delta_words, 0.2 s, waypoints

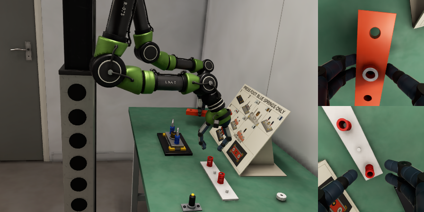R 228 454 983, -6 100 1, -98 -7 18, 41, tips 0 -29 146, 12 28 147, -12 29 147. L 255 483 1469, 5 100 7, -25 8 -97, 36, tips 0 27 145, 12 -26 147, -12 -27 147. Base. Camera 1366, 2 30 95, 100 -7 0

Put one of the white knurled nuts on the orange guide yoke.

R right 68 down 12 near 53 tipnear 1 cw 4 tipright 1t500500500i500500500m500500500 L left 31 up 9 near 28 tipaway 7 cw 31 tipright 7 close 15t500483495i500514496m500512496 B500500500
